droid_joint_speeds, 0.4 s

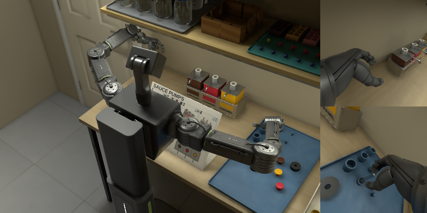R joints 91 85 -108 107 75 -38 17, 489 -404 77, 0 1 -100, 98 19 0, 31, tips 13 17 105, 20 61 105, 5 61 106, -8 34 55, -18 33 50. L joints 99 65 -98 67 139 -63 -11, 580 358 243, -16 -62 -77, -97 26 0, 49, tips 13 -8 104, 20 -70 106, 5 -70 106, -8 -34 55, -18 -33 50. Torso joints 734. Base. Camera -767 -805 1391, 56 50 -66, 62 -78 -6

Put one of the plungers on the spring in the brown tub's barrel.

[-0.01, -0.01, 0.00, -0.01, -0.01, 0.02, 0.01, 0.61, 0.000, 0.000, 0.000, 0.000, 0.000, 0.000, 0.000, 0.000, 0.000, 0.000, 0.000, 0.000, 0.000, 0.000, 0.000, 0.00, 0.00, 0.00, 0.00, 0.00, 0.00, 0.00, 0.39, 0.000, 0.000, 0.000, 0.000, 0.000, 0.000, 0.000, 0.000, 0.000, 0.000, 0.000, 0.000, 0.000, 0.000, 0.000, 0.000, 0.000, 0.000, 0.000]
